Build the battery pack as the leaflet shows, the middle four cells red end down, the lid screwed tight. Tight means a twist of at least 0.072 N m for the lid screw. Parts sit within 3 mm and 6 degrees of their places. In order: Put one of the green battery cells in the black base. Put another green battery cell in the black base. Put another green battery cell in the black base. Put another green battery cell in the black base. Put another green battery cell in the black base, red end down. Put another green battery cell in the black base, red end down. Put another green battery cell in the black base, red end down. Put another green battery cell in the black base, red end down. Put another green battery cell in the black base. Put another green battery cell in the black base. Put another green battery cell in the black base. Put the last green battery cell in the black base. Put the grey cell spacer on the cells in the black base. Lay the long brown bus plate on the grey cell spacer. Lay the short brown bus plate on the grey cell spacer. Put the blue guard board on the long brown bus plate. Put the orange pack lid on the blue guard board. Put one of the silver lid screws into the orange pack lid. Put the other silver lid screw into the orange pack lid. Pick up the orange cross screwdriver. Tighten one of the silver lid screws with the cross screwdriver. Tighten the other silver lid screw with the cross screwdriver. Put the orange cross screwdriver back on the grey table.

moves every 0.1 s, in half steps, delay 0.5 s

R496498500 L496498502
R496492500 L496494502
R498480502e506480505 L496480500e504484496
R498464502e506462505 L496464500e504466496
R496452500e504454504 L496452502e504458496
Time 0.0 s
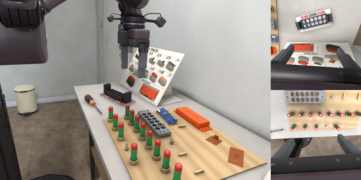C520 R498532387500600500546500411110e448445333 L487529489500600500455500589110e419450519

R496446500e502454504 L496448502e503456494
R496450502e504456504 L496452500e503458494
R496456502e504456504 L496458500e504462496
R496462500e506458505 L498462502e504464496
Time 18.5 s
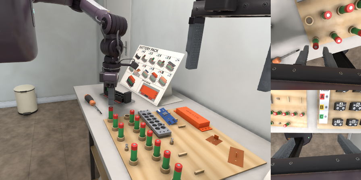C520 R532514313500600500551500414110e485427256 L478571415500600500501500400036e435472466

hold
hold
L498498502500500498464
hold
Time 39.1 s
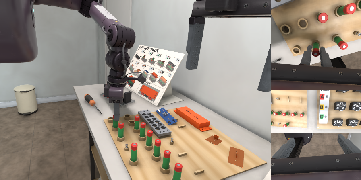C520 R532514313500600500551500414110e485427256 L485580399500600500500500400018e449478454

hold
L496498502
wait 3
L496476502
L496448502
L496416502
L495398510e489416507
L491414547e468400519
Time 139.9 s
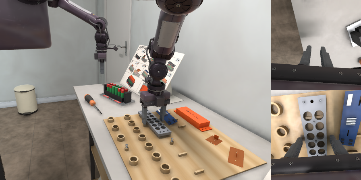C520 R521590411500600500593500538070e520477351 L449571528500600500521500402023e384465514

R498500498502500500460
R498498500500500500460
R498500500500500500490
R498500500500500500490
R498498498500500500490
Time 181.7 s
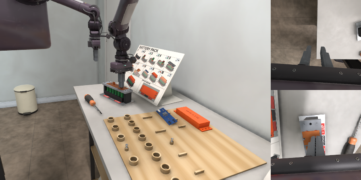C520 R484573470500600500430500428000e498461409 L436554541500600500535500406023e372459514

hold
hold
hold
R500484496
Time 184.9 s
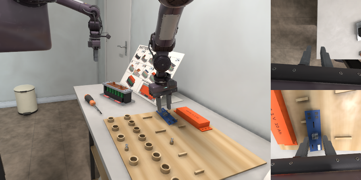C520 R535584428521597510408523467034e520472361 L437554541500600500535500406023e371459514

hold
hold
hold
hold
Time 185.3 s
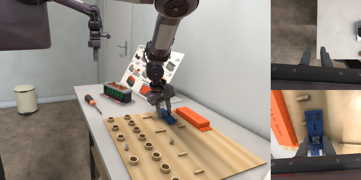C520 R537589428531594514411534469028e520478358 L437554541500600500535500406023e372459514

hold
hold
R498500498
hold
hold
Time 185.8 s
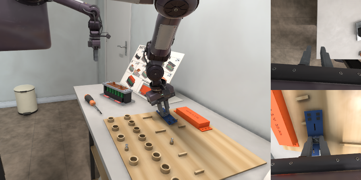C520 R536589428531594514411534469017e520478358 L436554541500600500535500406023e371459514

hold
R498478498497500508500
R494450495492500515500
R492420495487500527500
R488402495482502534500
R479406508484516535500
R467428523489532527500
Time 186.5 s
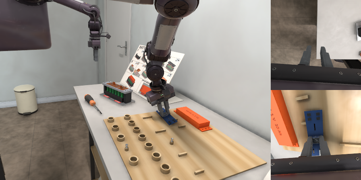C520 R536589428530594514411533469017e520478358 L437554541500600500535500406023e371459514

R462458538494550516500
R459482546497562506500e494500554
R457496548498568502500e492494557
R459498550500568500500e490498555
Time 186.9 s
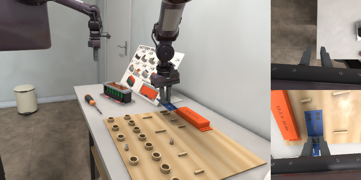C520 R535571428510599505406511469017e520471358 L437554541500600500535500406023e371459514

R457498550502568500500e486500555
R457498550502568500500e484498555
R459498550500568498500e482506558
R457498550500568500500e480504558
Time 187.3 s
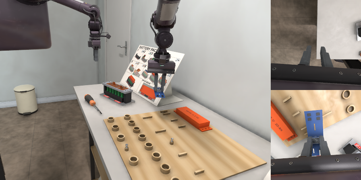C520 R527564437500600500400500508017e519468367 L437554541500600500535500406023e371459514

R457500548500568500500e478502556
R459498550500568500500e472496559
R457498550500568500500e472506555
R459496550502568498500e468506555
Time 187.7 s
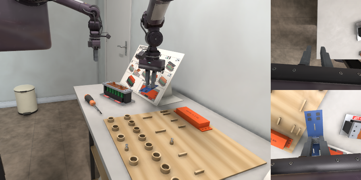C520 R518564449500600500418500557017e517467378 L436554541500600500535500406023e371459514

R457498548500568500500e464506557
R457500548500566500500e462504556
R459500548500568500500e460508554
R459496548502568500500e459512550
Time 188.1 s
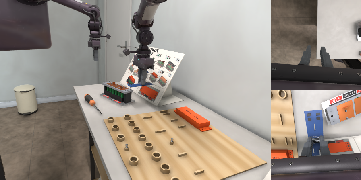C520 R509564461500600500457500590017e512467390 L436555541500600500535500406023e371459514

R459500544502568500500e457514548
R463500542500566498500e451510549 Le508504501
R468502535500560498500e451514541
R475504526502548500500
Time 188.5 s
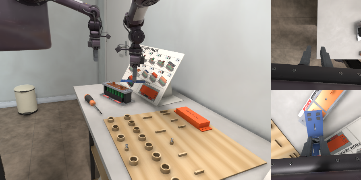C520 R499564473500600500508500600017e505468402 L436554541500600500535500406023e371459514

R482512518502528500500
R487524511
R493516505
R498504498500500500500
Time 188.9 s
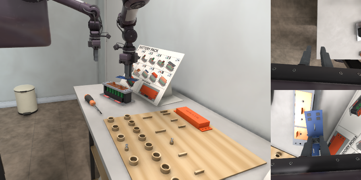C520 R491565483500600500555500583017e496470412 L436555541500600500535500406023e372458515

hold
hold
hold
hold
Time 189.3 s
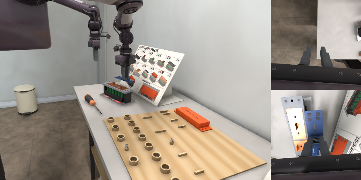C520 R487568488500600500569500572017e490474417 L436554541500600500535500406023e371459514

hold
R501498494
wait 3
R488498483
R475498471e515492490
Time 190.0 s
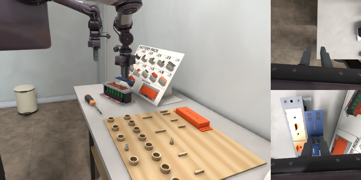C520 R488568488500600500569500572017e490475417 L436554541500600500535500406023e371459514

R470498461500502502500e520486484
R466498458e520490486
R471500465
R479506474500502500500
hold
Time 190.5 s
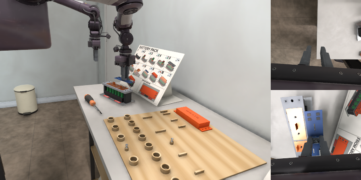C520 R487568487500600500569500572017e491474416 L436554541500600500535500406023e371459514

hold
hold
R498498496
hold
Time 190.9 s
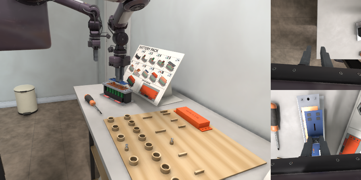C520 R480568479500600500570500572017e496472412 L436554541500600500535500406023e371459514

R500502496
R500508496
R500512496
R500510498
